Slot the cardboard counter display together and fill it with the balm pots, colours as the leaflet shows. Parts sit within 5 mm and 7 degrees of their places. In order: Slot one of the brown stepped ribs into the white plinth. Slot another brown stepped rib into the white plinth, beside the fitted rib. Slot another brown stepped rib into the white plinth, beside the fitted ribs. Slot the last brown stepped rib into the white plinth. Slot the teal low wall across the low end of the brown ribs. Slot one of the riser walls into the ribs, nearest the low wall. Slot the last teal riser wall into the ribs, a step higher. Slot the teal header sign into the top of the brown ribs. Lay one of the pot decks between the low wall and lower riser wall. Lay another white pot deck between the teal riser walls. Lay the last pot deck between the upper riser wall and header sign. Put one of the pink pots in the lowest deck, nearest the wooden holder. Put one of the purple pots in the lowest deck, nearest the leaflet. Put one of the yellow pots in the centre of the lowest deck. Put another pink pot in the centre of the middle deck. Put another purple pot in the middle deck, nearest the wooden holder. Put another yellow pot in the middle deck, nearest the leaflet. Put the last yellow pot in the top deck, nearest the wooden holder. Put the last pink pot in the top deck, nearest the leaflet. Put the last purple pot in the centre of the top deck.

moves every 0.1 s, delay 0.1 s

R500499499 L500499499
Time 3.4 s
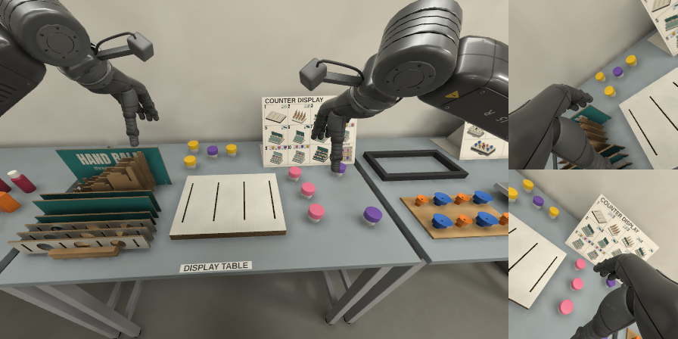C540 R539557338500600500494500600096t515488623i521606624m504606625r487607622l472604602e613536293 L439553352500600500506500400096t515512623i521394624m504394625r487393622l472396602e386542284 E497539

R500496499 L500496499e501503502
R500489498e498498503 L500488498e505503506
R500480498e497493504 L501480498e507499508
R500474498e496487504 L501473498e509493508
R500471499e496483503 L500472499e510490508
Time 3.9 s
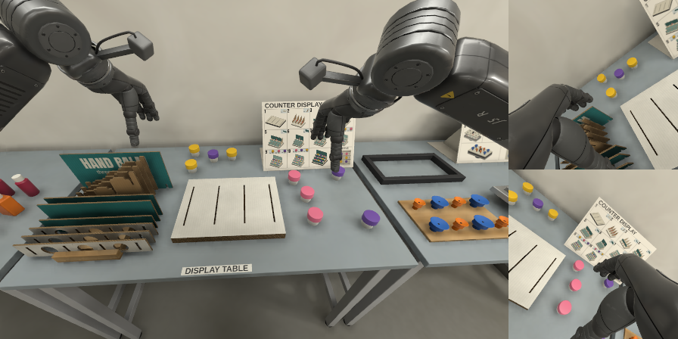C539 R539557339500600500494500600096t515488623i521606624m504606625r487607622l472604602e612540295 L439552353500600500506500400096t515512623i521394624m504394625r487393622l472396602e387547288 E497539

R500474499e497483502 L500474499e510491507
R500477499e497484502 L500477499e509491507
R500480499e498486502 L500481499e508493506
R500486499e500488501 L500486499e507496505
R500494499e500495501 Le506501504
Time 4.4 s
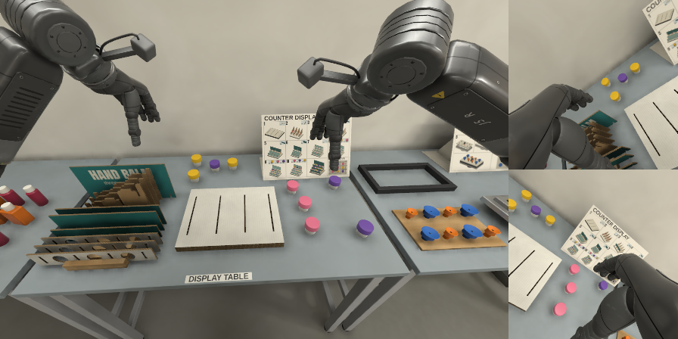C538 R539556340500600500494500600096t515488623i521606624m504606625r487607622l472604602e610542298 L439552355500600500506500400096t515512623i521394624m504394625r487393622l472396602e392553293 E497539

hold
L500500499
hold
hold
hold
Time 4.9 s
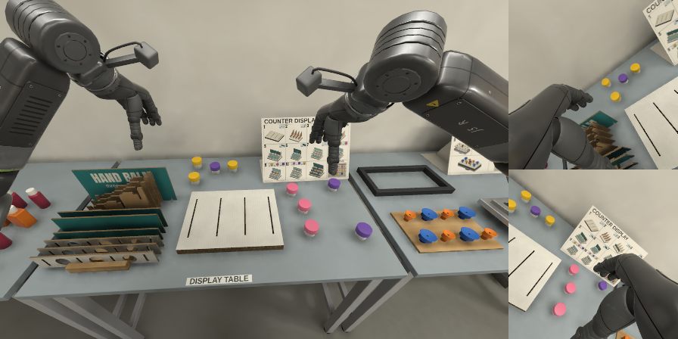C538 R539558340500600500494500600096t515488623i521606624m504606625r487607622l472604602e610544299 L439553355500600500506500400096t515512623i521394624m504394625r487393622l472396602e393556294 E497539

B501504502
B503512505
B504522510
B506532514
B508541518
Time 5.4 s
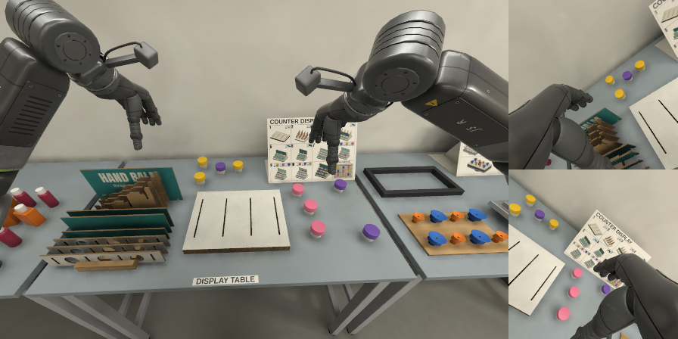C538 R538558341499600500494500600096t515488623i521606624m504606625r487607622l472604602e609544298 L438553356499600500506500400096t515512623i521394624m504394625r487393622l472396602e393556295 E496539

B510548522
B510554524
R501499499 B511557526
B511559526
B511560527
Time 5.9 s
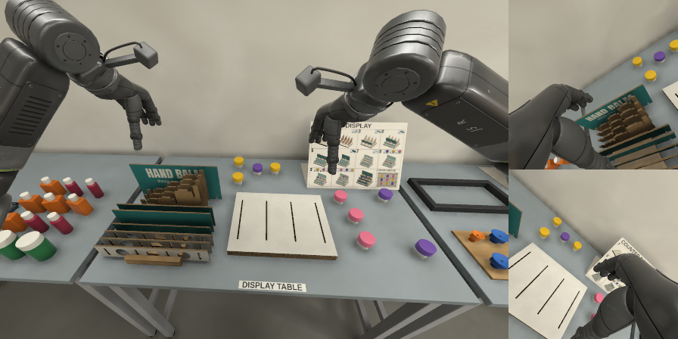C538 R539558341500600500494500600096t515488623i521606624m504606625r487607622l472604602e610543299 L438554355500600499506499400096t515512623i521394624m504394625r487393622l472396602e393556294 E497539

B511559526
B510556526
B509551523
B509545520
B508536516
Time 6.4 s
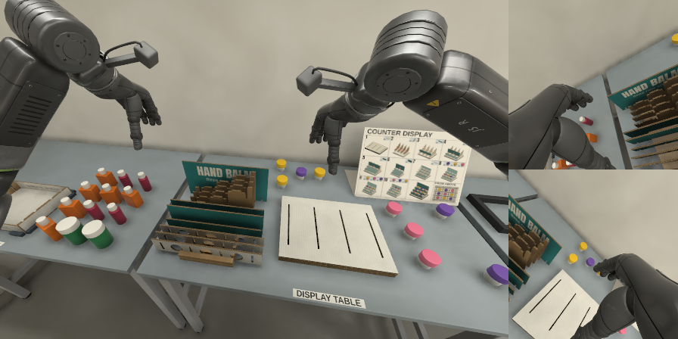C538 R539558340500600500494500600096t515488623i521606624m504606625r487607622l472604602e614544297 L439554355500600500506500400096t515512623i521394624m504394625r487393622l472396602e397556294 E497539

B505527513
B503518508
B502509504
hold
hold
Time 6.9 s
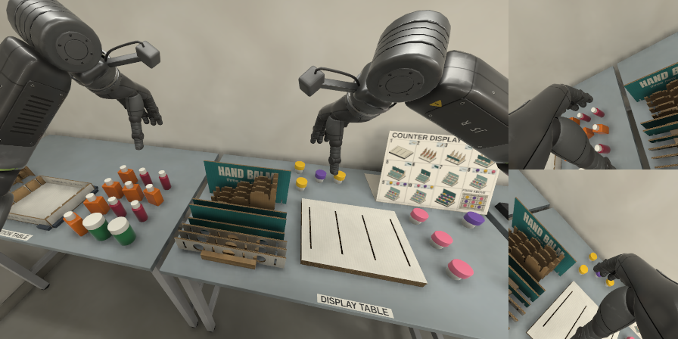C538 R540558340500600500494500600096t515488623i521606624m504606625r487607622l472604602e612544298 L440553355500600500506500400096t515512623i521394624m504394625r487393622l472396602e395556294 E497539

hold
hold
hold
hold
hold
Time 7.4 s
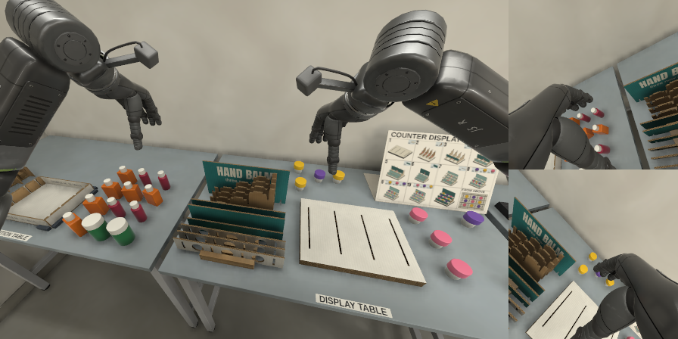C538 R539558341500600500494500600096t515488623i521606624m504606625r487607622l472604602e610544299 L439553355500600500506500400096t515512623i521394624m504394625r487393622l472396602e393556294 E497539

hold
hold
hold
Ri501500500m501500500r500484501l500495502
Ri502500500r500456492l502471507
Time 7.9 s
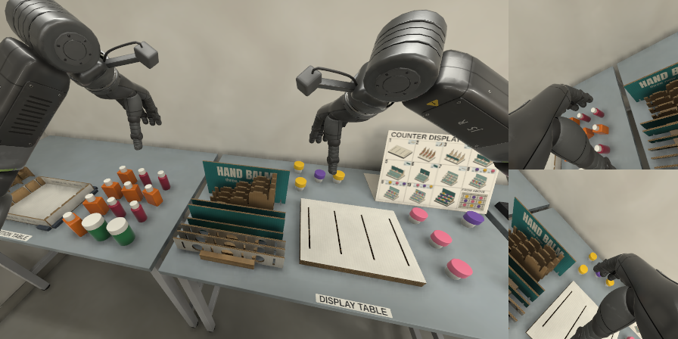C538 R539558341500600500494500600096t515488623i521606624m504606625r487606622l472604602e610544299 L439553355500600500506500400096t515512623i521394624m504394625r487393622l472396602e393556294 E497539

Ri502500500m502500500r502439465l506443491
Rr503454448l507443463
Rl504469455
Rl501493468
Rl500500490
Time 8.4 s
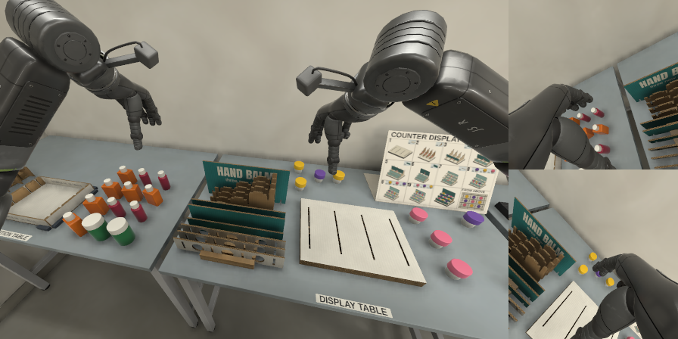C538 R539558341500600500494500600096t515488623i523606624m506606625r490540572l478538567e610544299 L439553355500600500506500400096t515512623i521394624m504394625r487393622l472396602e393556294 E497539

Rr500501496l501500496 L499499498
Rr500501496 L489502490500500499500e485499487
L476506480501500497500e468498470
L462510470502500495500e456500453
L454513464502500493500e455508443
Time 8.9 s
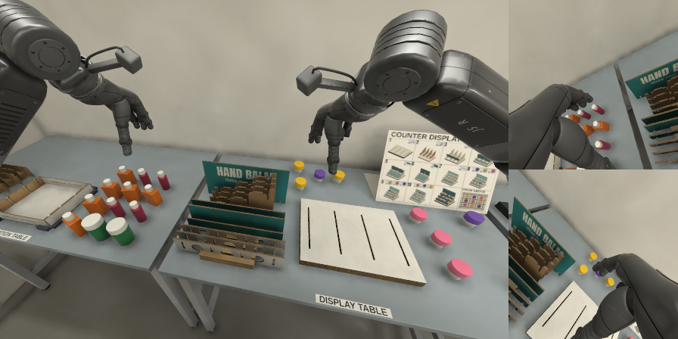C538 R539558341500600500494500600096t515488623i523606624m506606625r490540566l479539560e609544298 L432555350502600501506500400096t515512623i521394624m504394625r487393622l472396602e387556288 E497539

L450514461501500494500e459510437
L450514460
L452513459499500502500
L453513458498500505500
L457510460498500506500
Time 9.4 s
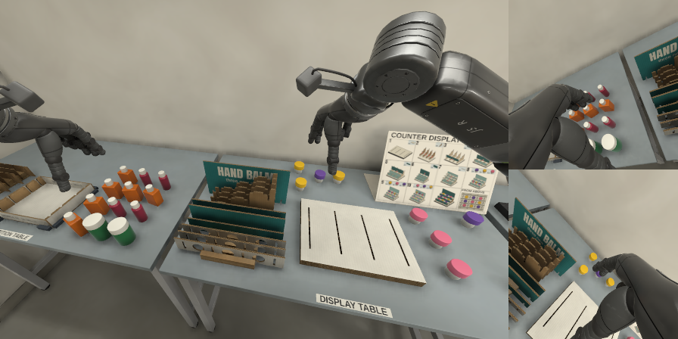C538 R539558341500600500494500600096t515488623i523606624m506606625r490540566l479539560e610544299 L408563331507600502506501400096t515512623i521394624m504394625r487393622l472396602e368559257 E497539

L459509463499500506500
L466507469
L472506475
L483503485
L493501494
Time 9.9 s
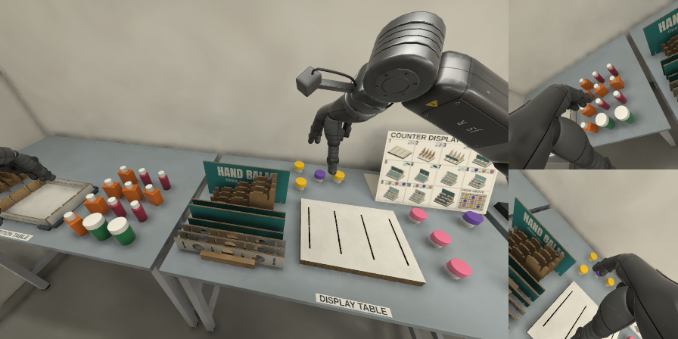C538 R539558341500600500494500600096t515488623i523606624m506606625r490540566l479539560e610544299 L390568316500600501506501400096t515512623i521394624m504394625r487393622l472396602e364550226 E497539

hold
hold
hold
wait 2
L502498499
hold
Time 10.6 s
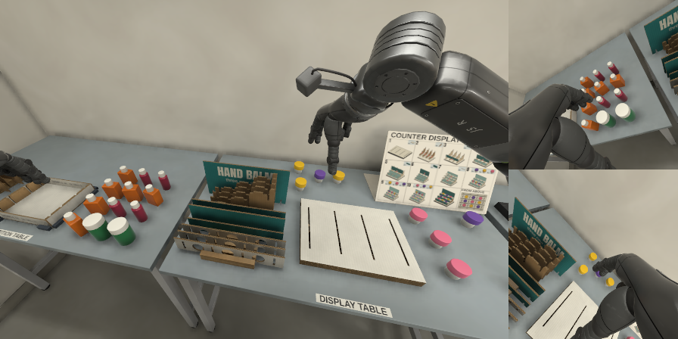C538 R539558341500600500494500600096t515488623i523606624m506606625r490540566l479539560e610544299 L389568315500600500506500400096t515512623i521394624m504394625r487393622l472396602e364548222 E497539

L502498499
hold
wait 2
R500500500
R498501500499500502500
R494503499498500505500
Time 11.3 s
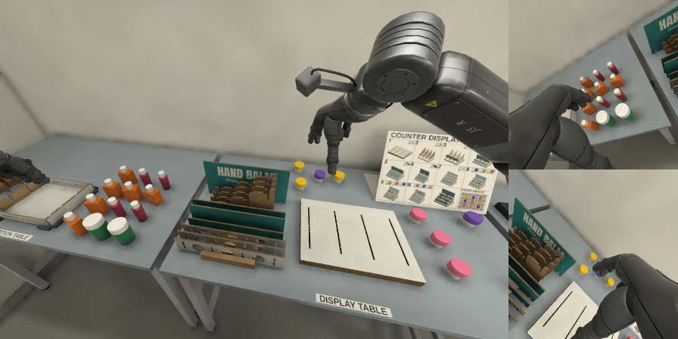C538 R539558341500600500494500600096t515488623i523606624m506606625r490540566l479539560e610544299 L389568315500600500506500400096t515512623i521394624m504394625r487393622l472396602e364548222 E497539

R489505498497501508500e500502500
R483508497496501511500e498502501
R479509496494502513500e500503501
R474510494492502516500e499505502
R470511492489503520500e498506502
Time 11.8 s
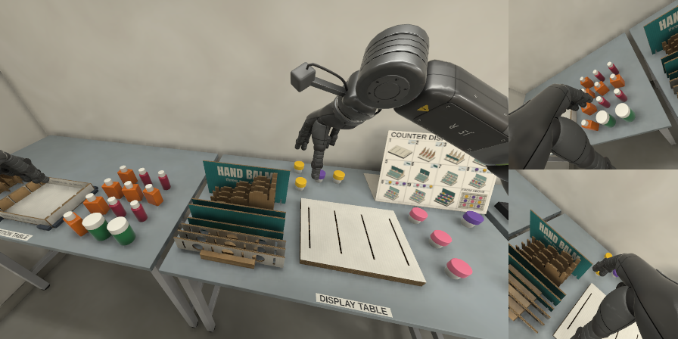C538 R530562339483598493496507600096t515488623i523606624m506606625r490540566l479539560e610545300 L389567315500600501506500400096t515512623i521394624m504394625r487393622l472396602e364549223 E497539

R467511490486505522500e499507502
R465508489484507524500e497508503
R462506487481508527500e498508502
R460505485477510529500e498510502
R460500484473512530500e499512502
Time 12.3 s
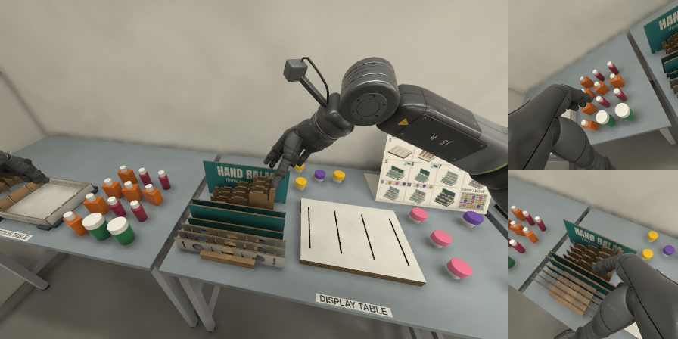C538 R512566334448582474498529596096t515488623i523606624m506606625r490540566l479539560e609548301 L389567315500600500506500400096t515512623i521394624m504394625r487393622l472396602e364548222 E497539

R461497485468514531500e499514503
R463493488464515531500e499513502
R465489492460517531500e496512503
R469487496455519531500e497512502
R474485502451520531500e499515501
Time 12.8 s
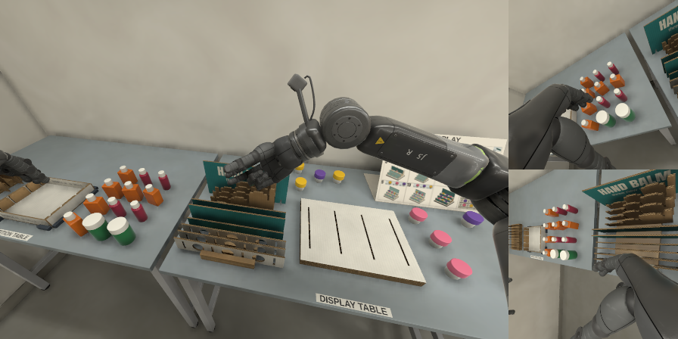C538 R488561327408515464489579560096t515488623i523606624m506606625r490540566l479539560e607554303 L389568315500600500506500400096t515512623i521394624m504394625r487393622l472396602e364549222 E497539

R480486510447521530500e498516501
R486489518444521529500e498515501
R492494526441522529500e496515501
R498503533438522529500e498517500
R503510537437522529500e497518500
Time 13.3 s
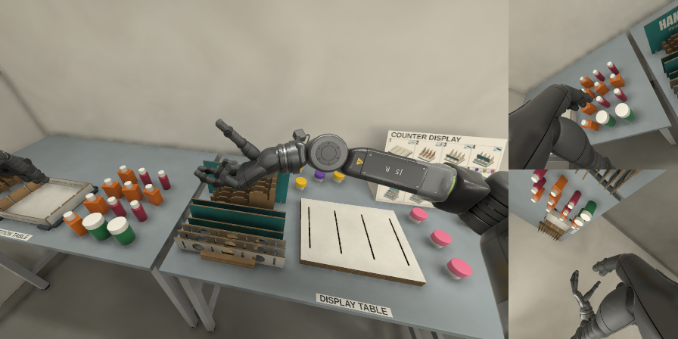C538 R479553337414454520451585483096t515488623i523606624m506606625r490540566l479539560e606561303 L389567315500600500506500400096t515512623i521394624m504394625r487393622l472396602e364549223 E497539

R509521540438522529500
R514530541438523530500
R513521544443522530500
R504494549452520530500
R496471550460518530500e470484521
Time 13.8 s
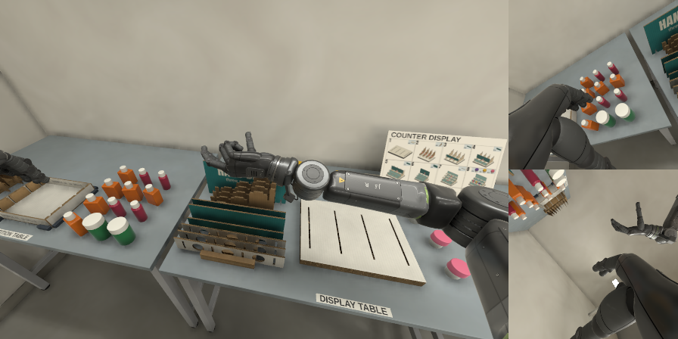C538 R485564361457480588410507457096t515488623i523606624m506606625r490540566l479539560e603569304 L389567315500600500506500400096t515512623i521394624m504394625r487393622l472396602e364549223 E497539

R492464547463518529500
R491468540464517528500
R490473531465516526500e466477517
R489477524466515525500e465475515
R488481516467514524500e468473512
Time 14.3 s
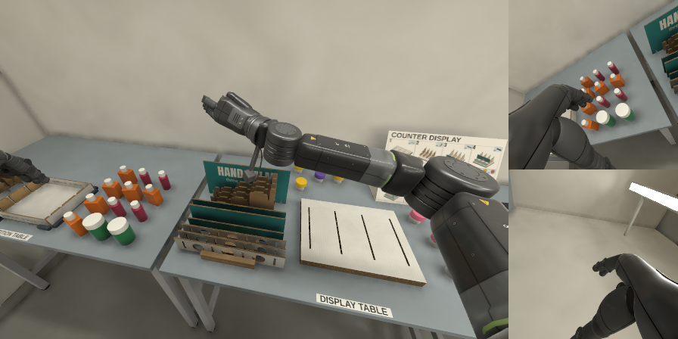C538 R482552383483529594416446502096t515488623i523606624m506606625r490540566l479539560e588560313 L389568315500600500506500400096t515512623i521394624m504394625r487393622l472396602e365549222 E497539

R486485509468514522500e468476510 L502499499e500501501
R485489502469513519500e468477507 Le500500500
R485494496470512517500e471479505
R488502492470513514500e474482503
R498523492469515510500e479487502
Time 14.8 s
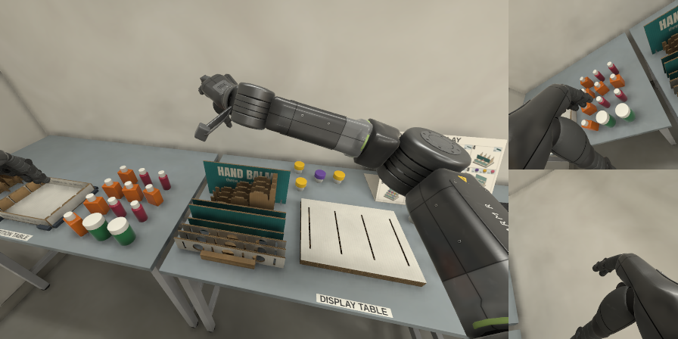C538 R474550385485571569444437553096t515488623i523606624m506606625r490540566l479539560e572549318 L389568315500600500506500400096t515512623i521394624m504394625r487393622l472396602e365549223 E497539

R510546493469518505500e487495501
R518555492470519502500e491500501
R519551489472519501500e492501501
R518543487476518500500e492501501
R516535486480516499500e492500501
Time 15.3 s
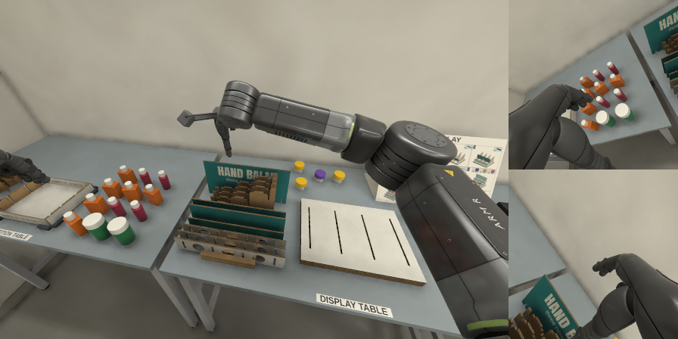C538 R480574379494596527472472592096t515488623i523606624m506606625r490540566l479539560e566546319 L389567315500600500506500400096t515512623i521394624m504394625r487393622l472396602e365549223 E497539

R514529486483513498500e493502501
R512522487486511498500e496501500
R511516489489509498500e496499500
R508511492493506498500
R505505495496504499500
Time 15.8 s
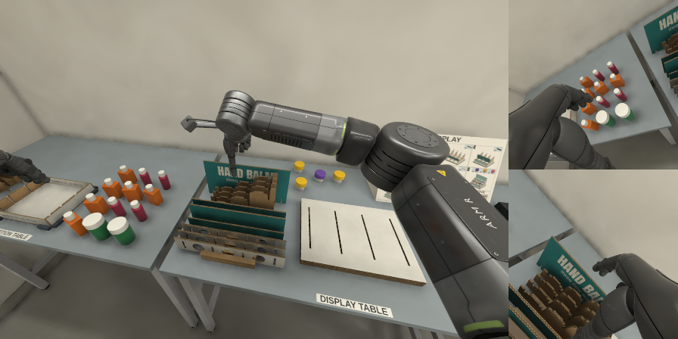C538 R486586372500600503492497600096t515488623i523606624m506606625r490540566l479539560e564547319 L389567315500600500506500400096t515512623i521394624m504394625r487393622l472396602e365549223 E497539

R503502497
hold
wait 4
R502498498
hold
hold
